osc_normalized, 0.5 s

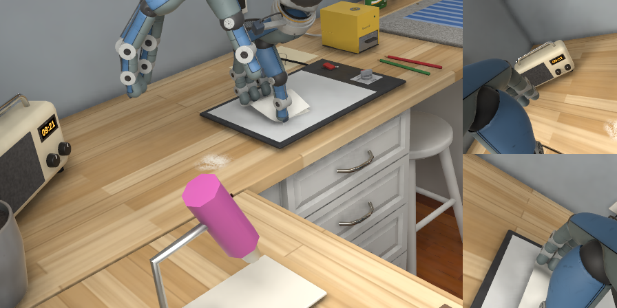R 718 -264 797, 1 -1 -100, 61 -80 1, 105, tips 26 5 198, 37 136 200, 7 137 199, -22 131 194. L 793 81 1012, 0 0 -100, -100 0 0, 154, tips 27 17 196, 37 -167 198, 7 -168 200, -22 -169 194. Camera 618 1021 1368, 13 -87 -47, -99 -8 -11

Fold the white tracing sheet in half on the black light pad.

[0.030, 0.022, 0.112, 0.000, 0.000, 0.000, -0.32, 0.000, 0.000, 0.000, 0.000, 0.000, 0.000, 0.000, 0.000, 0.000, 0.001, -0.009, 0.000, 0.003, -0.005, -0.003, 0.000, 0.000, 0.000, -1.00, 0.000, 0.000, 0.000, 0.000, 0.000, 0.000, 0.000, 0.000, 0.000, 0.000, 0.000, 0.000]
